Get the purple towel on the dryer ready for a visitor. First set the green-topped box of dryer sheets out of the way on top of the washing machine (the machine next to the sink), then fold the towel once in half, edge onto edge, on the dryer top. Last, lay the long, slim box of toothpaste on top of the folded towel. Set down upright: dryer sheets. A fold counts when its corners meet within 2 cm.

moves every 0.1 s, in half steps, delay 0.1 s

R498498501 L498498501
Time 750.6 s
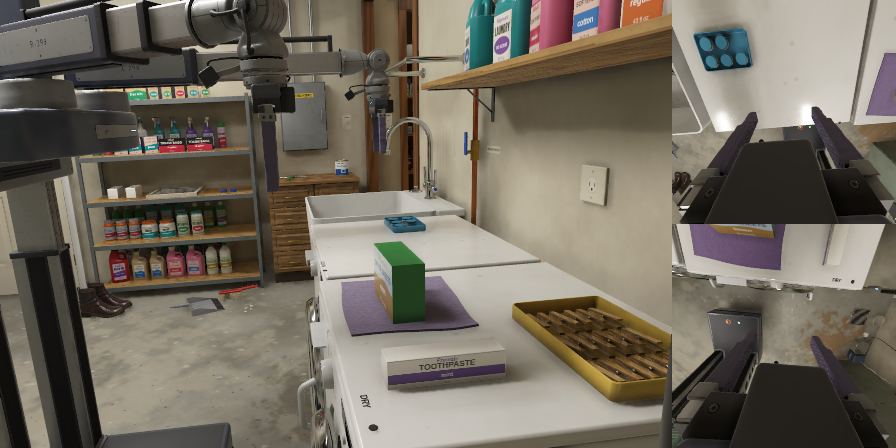C512 R476524425500600500511500401080e453461436 L532524588500600500511500401080e507461585

L498498488500504500500
L498498467500512500500
L495498434500524500500
L493498403500534500500
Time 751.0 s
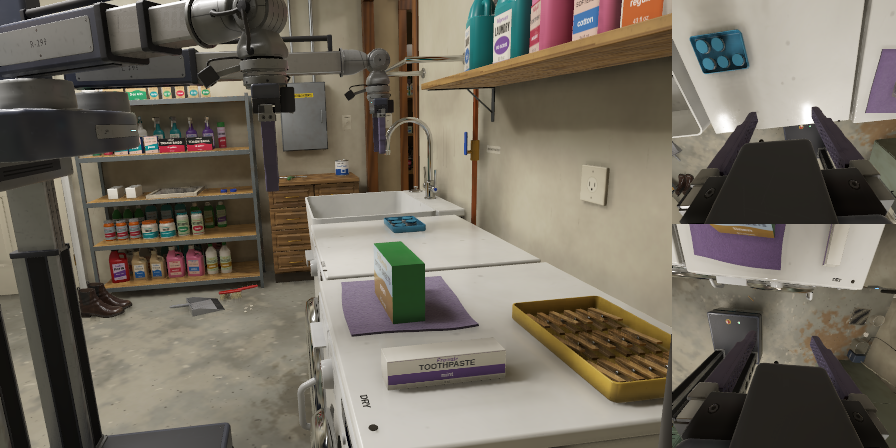C512 R476524425500600500511500401080e453461436 L532524582500600500503500400080e507461580

L494498380500542500500
L494498367500546500500
L492498361500550500500
L492498361498550501500
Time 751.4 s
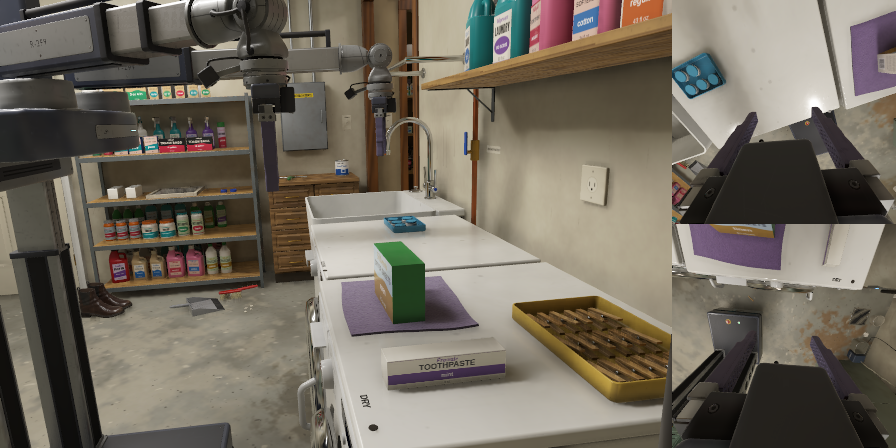C512 R476524425500600500511500401080e453461436 L531524557500600501473501404080e506461558

L493498363498548501500
L493498363498548501500
L492498366499548498500
L491498364499550498500
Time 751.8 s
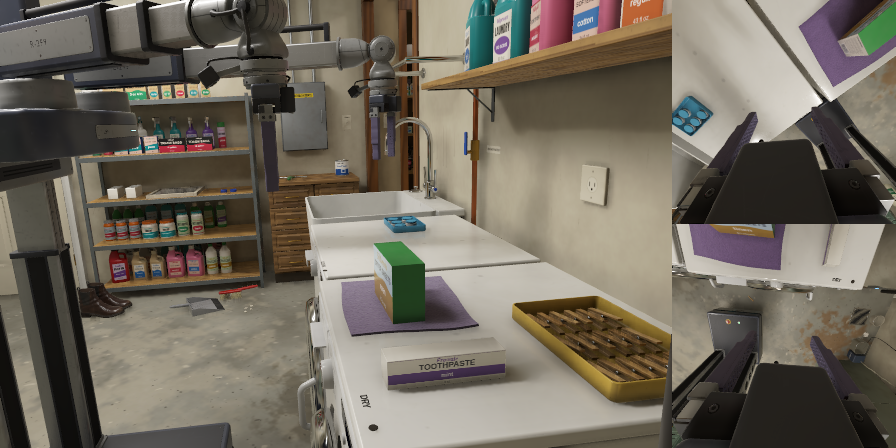C512 R476524425500600500511500401080e453461436 L530524530500600500444500417080e505461535

L493498363500550500500
L494498361498550501500
L493498363498548501500
L493498363498548501500
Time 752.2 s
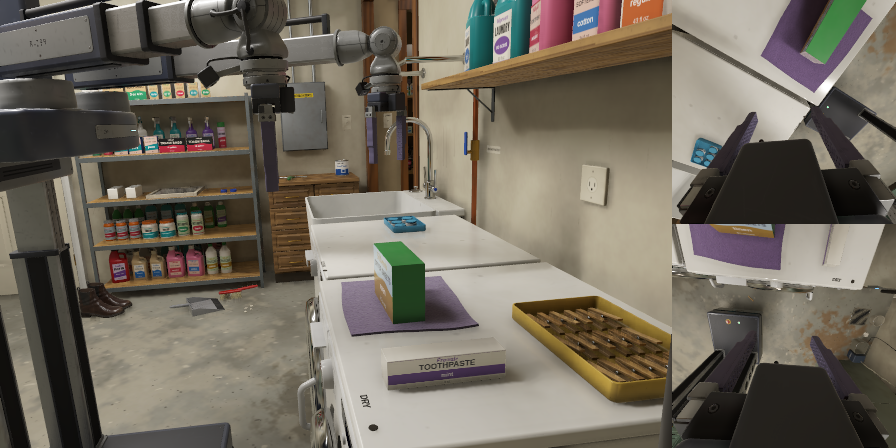C512 R476524425500600500511500401080e453461436 L529524503500600500420500441080e505461512

L493498363500548500500
L494498365500548500500
L493498370497548499500
L492498380498544501500
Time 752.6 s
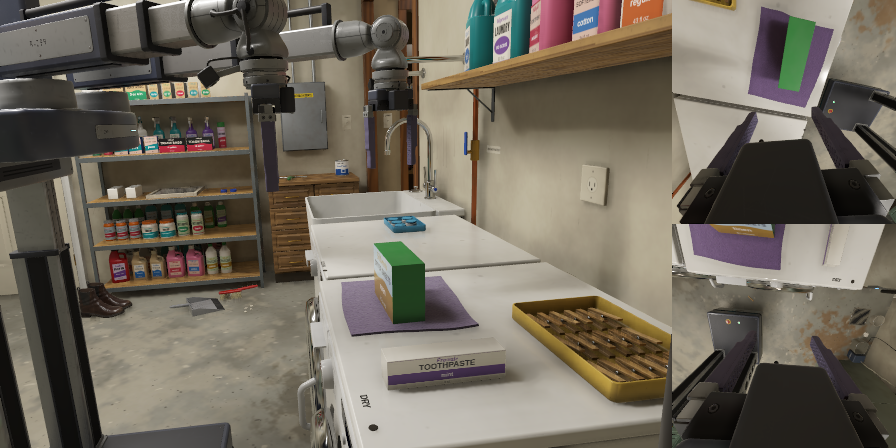C512 R476524425500600500511500401080e453461436 L528524477500600501405500469080e506461488

L494498405498534501500
L495498432500524500500
L497498465499514498500
L498498486
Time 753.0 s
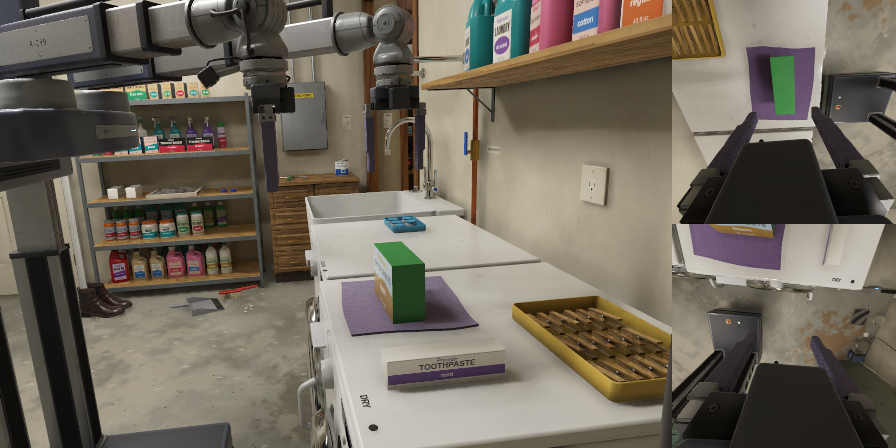C512 R476524425500600500511500401080e453461436 L527524461500600501401500488080e505461474

hold
hold
hold
R499506503e500508500 L499506503e503508501
R499518503e500520500 L499518503e503520501
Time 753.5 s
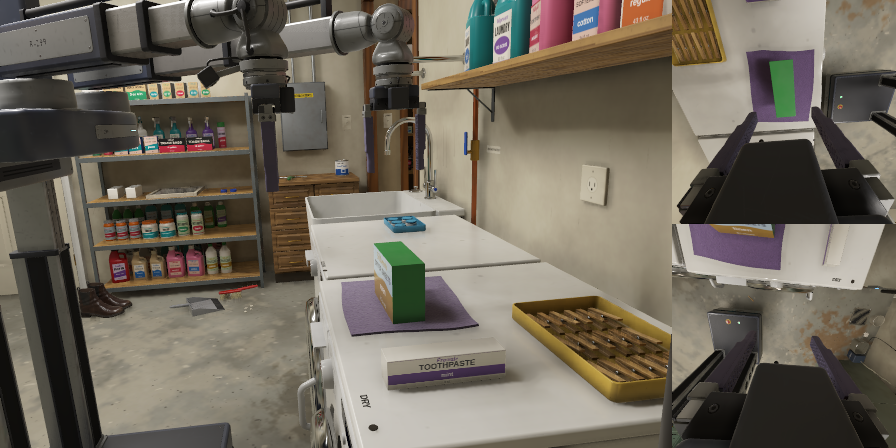C512 R475524425500600500511500401080e453462436 L527524461500600500401500488080e505462474

R499534503e500536500 L499534503e503536501
R501548502e500544500 L499548503e503544501
R501560502e500550500 L499560503e503550501
R499562503e500550500 L499562503e503550501
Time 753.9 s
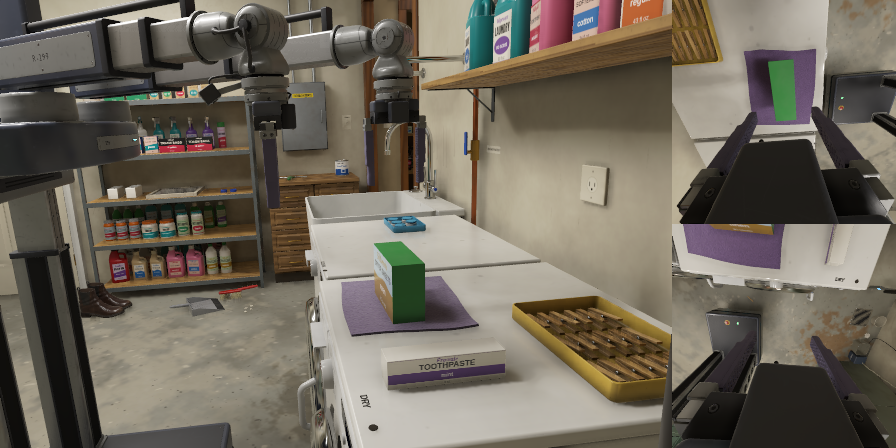C512 R476533425500600500511500401080e453470436 L527533461500600500401500488080e505470474

R499560503e498550501 L499560503e502550499
R499560503e500550500 L499560503e502550499
R499560503e500550500 L499560503e502550499
R499560503e500550500 L501560502e502550499
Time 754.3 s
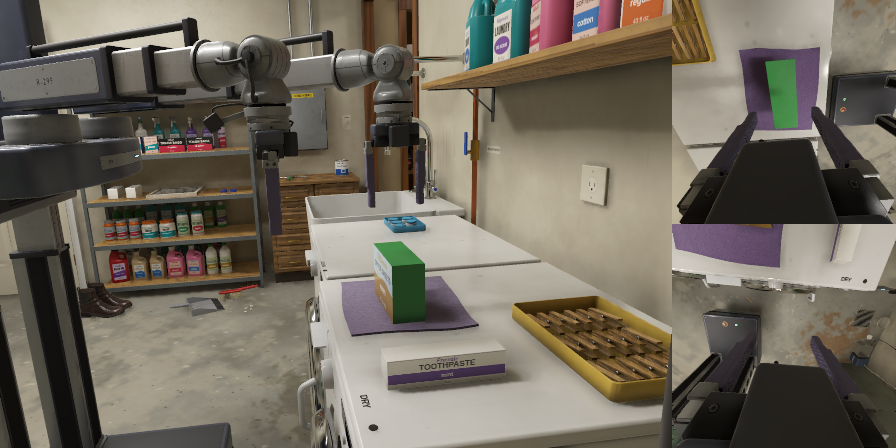C512 R476543425500600500511500401080e453480436 L527543461500600500401500488080e505480474

R499560503e500550500 L498560501e502550499
R499560503e500550500 L498560501e502550499
R499560503e500550500 L499560503e502550499
R499556503e500550500 L499556503e503550501
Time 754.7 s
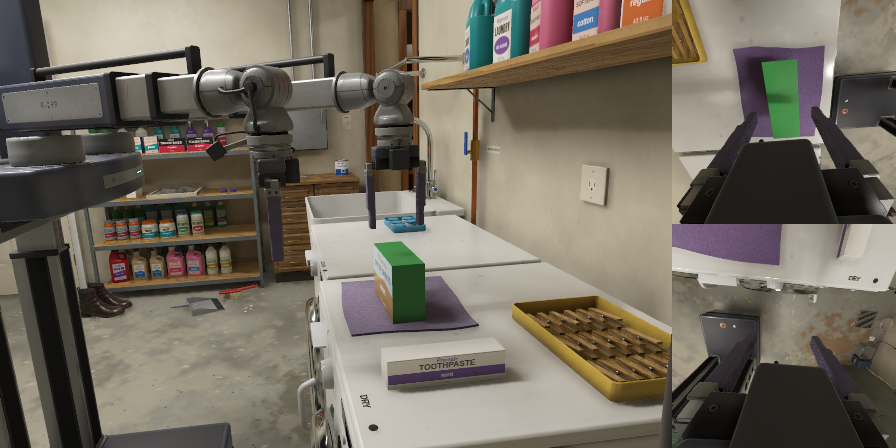C512 R476553425500600500511500401080e453490437 L527553461500600500401500488080e505490474

R499546503e500550500 L499546503e503550501
R498532501e500534500 L499532503e502534499
hold
hold
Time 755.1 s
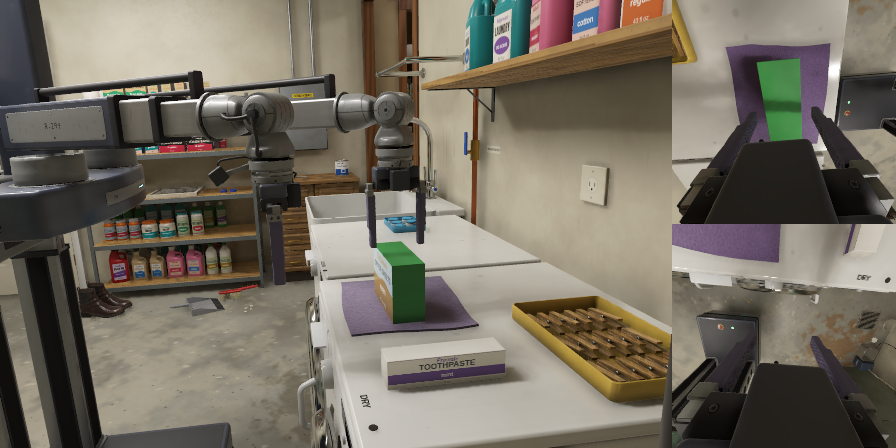C512 R476560425500600500511500401080e453497436 L527560461500600500401500488080e505497474

hold
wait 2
R501500502 L500500500
R499510503e500514500 L498510501e502514499
R499528503e500530500 L498528501e502530499
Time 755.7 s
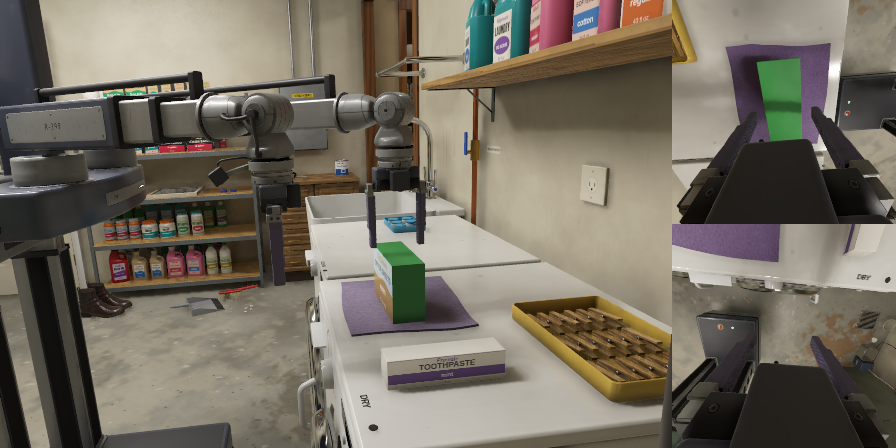C512 R476560425500600500511500401080e453497436 L527560461500600500401500488080e505497474

R499544503e500544500 L499544503e503544501
R501554502e500550500 L501554502e503550501
R501552502e500550500 L501552502e503550501
R499544503e500548500 L499544503e503548501
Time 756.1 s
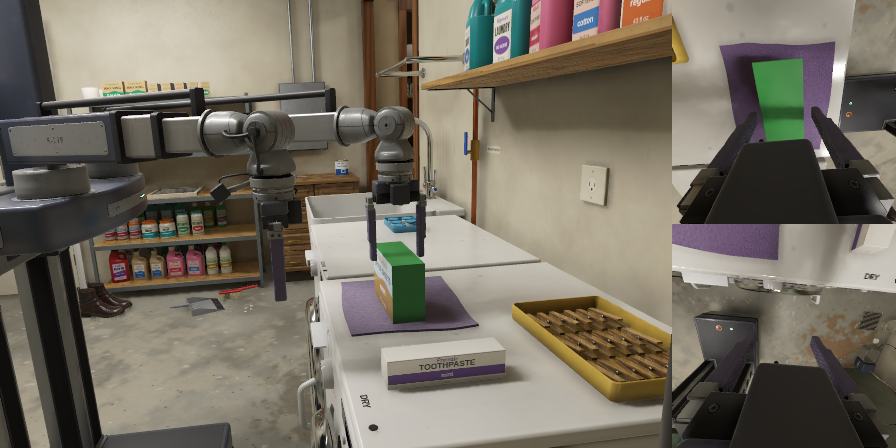C512 R476568425500600500511500401080e453507436 L527568461500600500401500488080e505507474

R499528503e498532501 L499528503e501532502
hold
hold
hold
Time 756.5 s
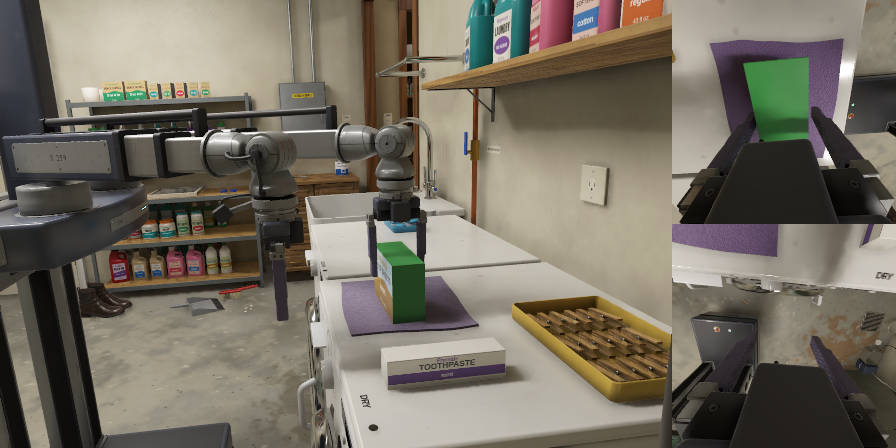C512 R476574425500600500511500401080e453511436 L527573461500600500401500488080e505511474

L501498502
L503498501499500503476
hold
hold
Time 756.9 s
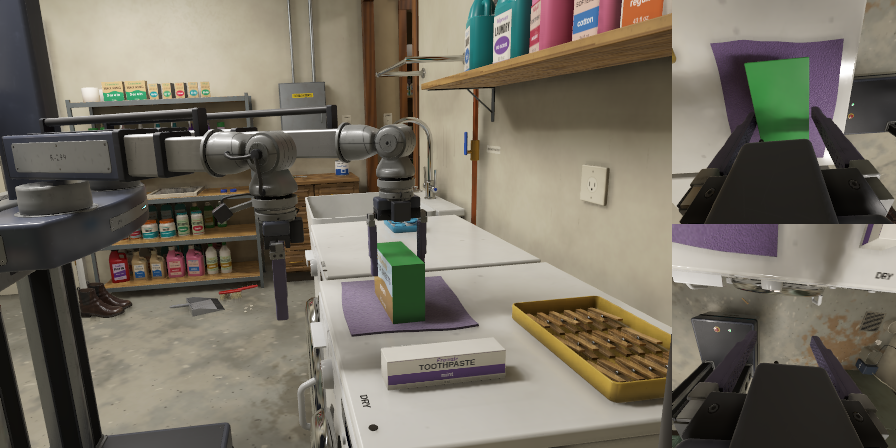C512 R476573425500600500511500401080e453510436 L528573461500600500401499488080e506510474

L499498503
hold
hold
hold
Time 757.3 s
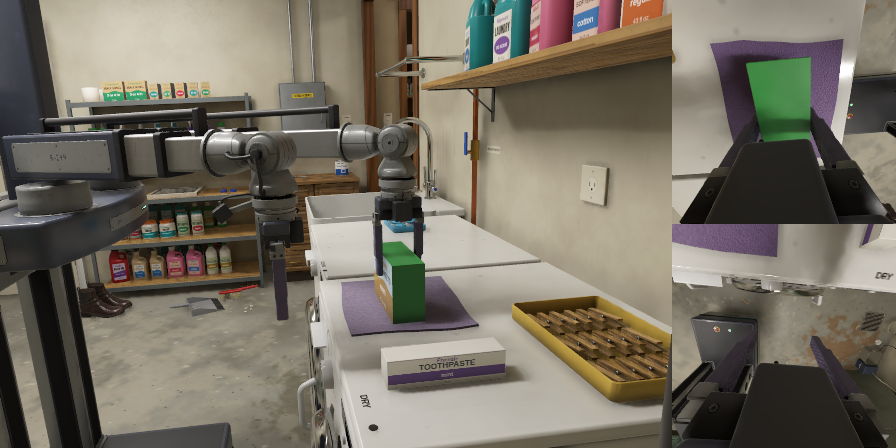C512 R476573425500600500511500401080e453510436 L528573461499600500401499488060e506510475

L501498502499500498494
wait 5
L499498504
hold
hold
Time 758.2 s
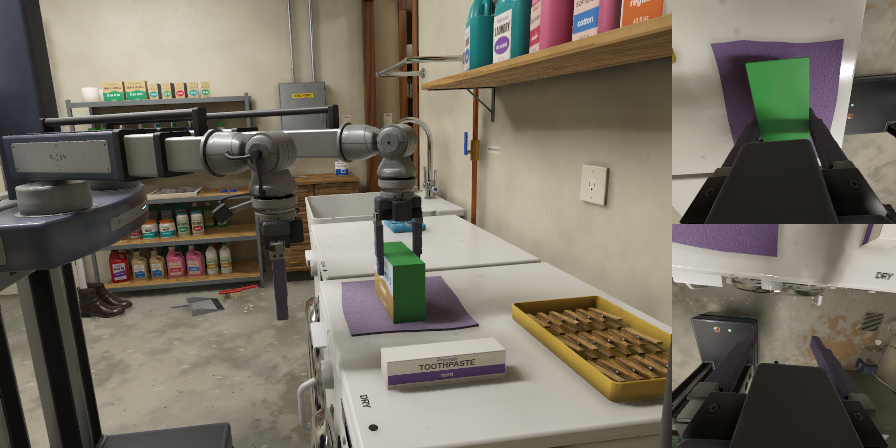C512 R476573425500600500511500401080e453510436 L528573461500600500401500488059e506510475

hold
R499494503 L501494502
R499482503e500484500 L499482503e502484499
R499468503e500470500 L499468503e502470499
R498462501e500464500 L499462503e502464499
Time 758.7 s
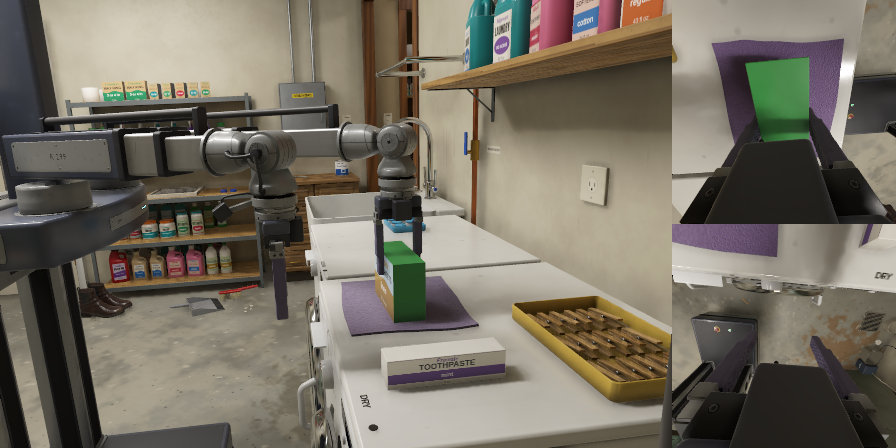C512 R476572425500600500511500401080e453508437 L528572461500600500401500488059e506508475

R498470501e500474500 L498468501e501474497
hold
hold
L499498503
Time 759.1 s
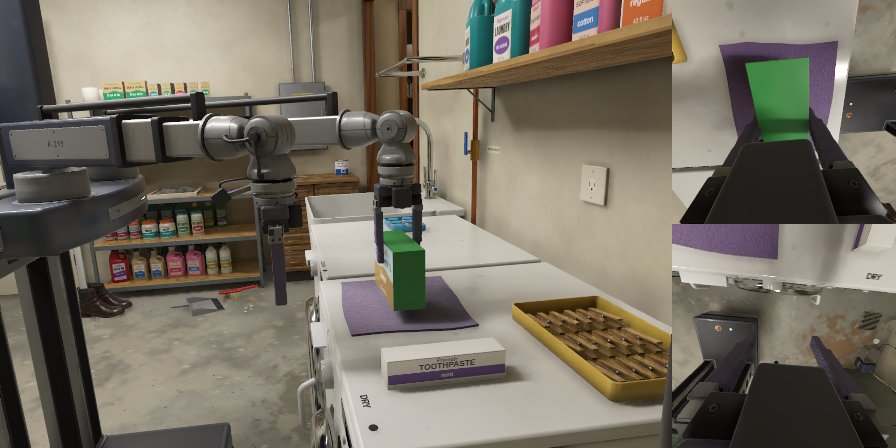C512 R476567425500600500511500401080e453504436 L528567461500600500401500488059e506504475

hold
hold
L497496522
L497496547
L493496582
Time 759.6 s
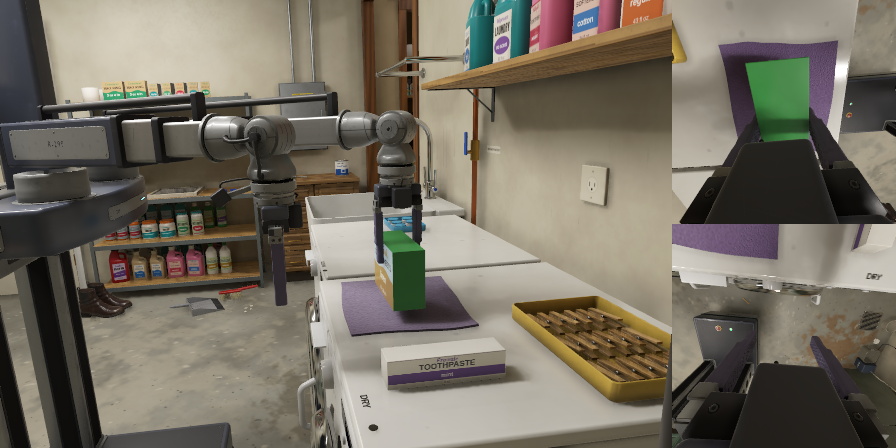C512 R476567425500600500511500401080e453505436 L528567464500600500401500488059e506505478

L491496606
L491496625
R499498503 L489496634
L490496636
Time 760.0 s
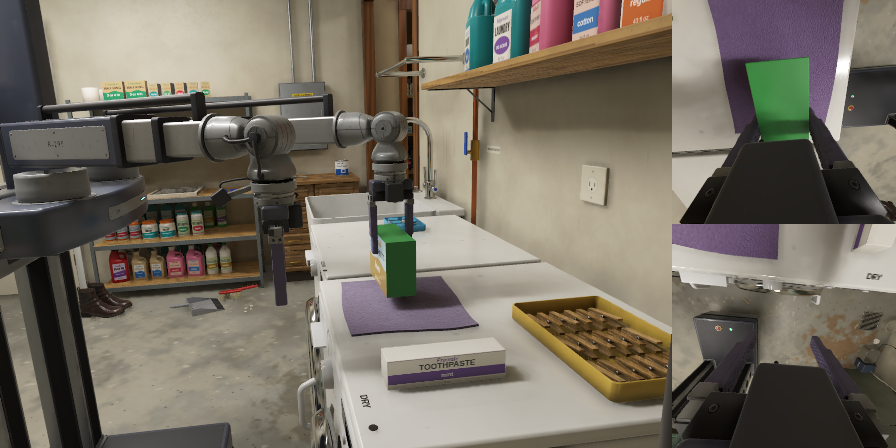C512 R476567425500600500511500401080e453505436 L526567484500600499401500488059e503505499

L491496638
L491496638
L491496638503500501500
L490496636
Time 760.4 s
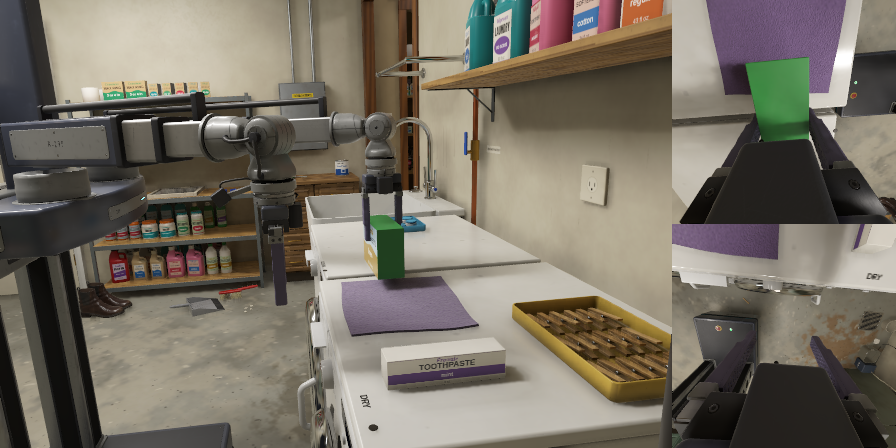C512 R476567425500600500511500401080e453505436 L524567511500600499401500488059e500505522

L490498636
L490498636
L490496636
L491496627
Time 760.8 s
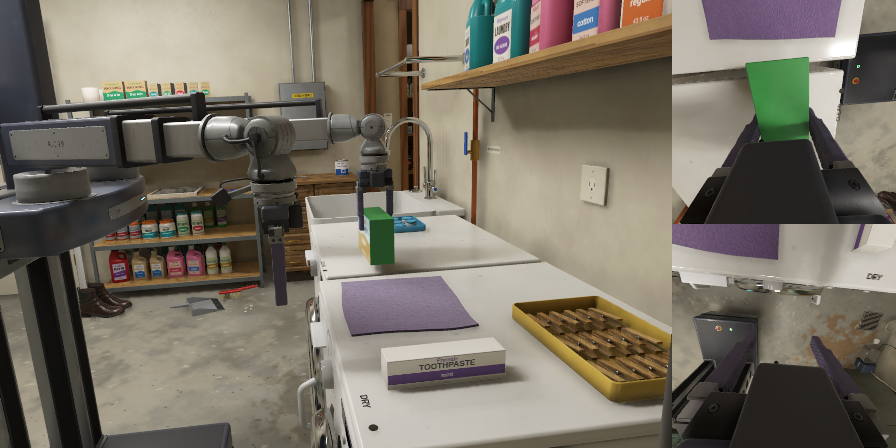C512 R476567425500600500511500401080e453505436 L523567537499600500401499488059e498505544

L493496612
L494496584
L495496556
L497496528
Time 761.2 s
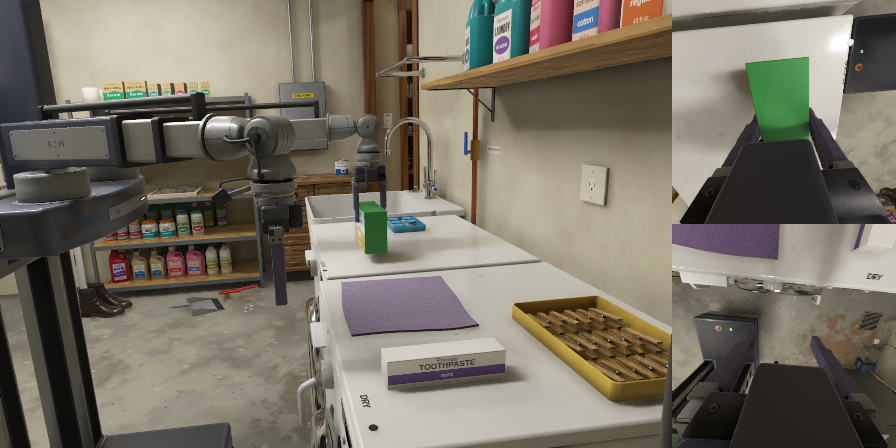C512 R476567425500600500511500401080e453505436 L521567557499600500401499488059e497505559

hold
hold
hold
R498502501 L498502501
